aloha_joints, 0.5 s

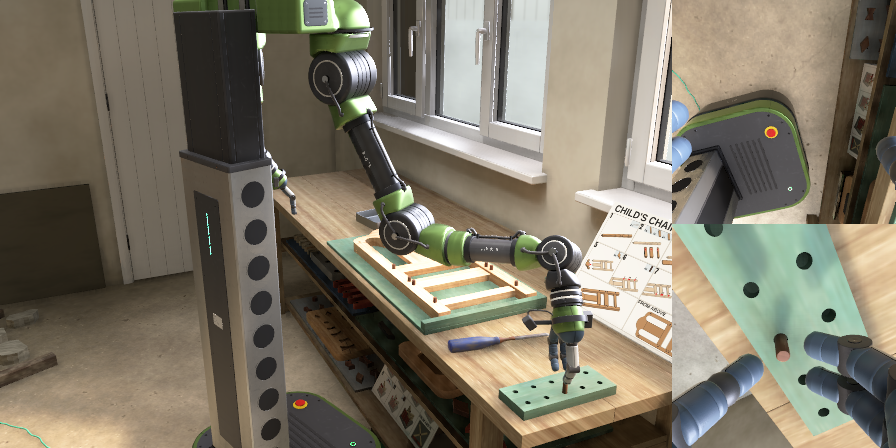R joints 74 21 76 -29 -75 -120, 196 -761 63, 9 3 -100, 64 76 8, 24, tips 0 -21 146, 12 20 147, -12 20 146. L joints 57 -20 129 39 -97 111, 276 399 115, 0 1 -100, 94 -35 -1, 111, tips 0 65 146, 12 -63 147, -12 -63 147. Torso joints 601. Base. Camera -853 -1361 774, 59 74 -32, 78 -63 -3
[1.003, -0.353, 2.259, 0.681, -1.698, 1.940, 0.88, 0.000, 0.065, 0.146, 0.012, -0.063, 0.147, -0.012, -0.063, 0.147, 1.291, 0.359, 1.331, -0.498, -1.311, -2.102, 0.19, 0.000, -0.021, 0.146, 0.012, 0.020, 0.147, -0.012, 0.020, 0.146, 0.601, 0.000, 0.000, 0.000]

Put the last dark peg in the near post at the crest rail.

[1.003, -0.353, 2.259, 0.681, -1.698, 1.940, 0.88, 0.000, 0.065, 0.146, 0.012, -0.063, 0.147, -0.012, -0.063, 0.147, 1.295, 0.362, 1.263, -0.506, -1.252, -2.073, 0.19, 0.000, -0.021, 0.146, 0.012, 0.020, 0.147, -0.012, 0.020, 0.146, 0.601, 0.000, 0.000, 0.000]
